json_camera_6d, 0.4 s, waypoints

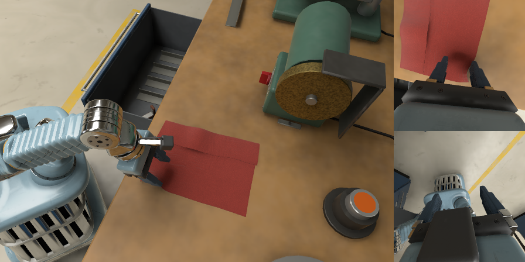R -676 310 518, -5 53 84, -89 36 -28, 94. L -91 95 718, 37 48 80, -26 88 -41, 52. Camera 1574, 4 -54 -84
{"right": {"position": [-0.676, 0.310, 0.518], "rotation": [0.453, 0.764, -0.460, -0.890, 0.361, -0.277], "gripper": 0.094}, "left": {"position": [-0.091, 0.095, 0.718], "rotation": [0.894, 0.054, -0.445, -0.257, 0.876, -0.408], "gripper": 0.052}}

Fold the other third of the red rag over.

{"right": {"position": [-0.677, 0.310, 0.518], "rotation": [0.453, 0.763, -0.461, -0.890, 0.361, -0.277], "gripper": 0.094}, "left": {"position": [-0.093, 0.099, 0.704], "rotation": [0.845, 0.238, -0.478, -0.231, 0.970, 0.075], "gripper": 0.026}}
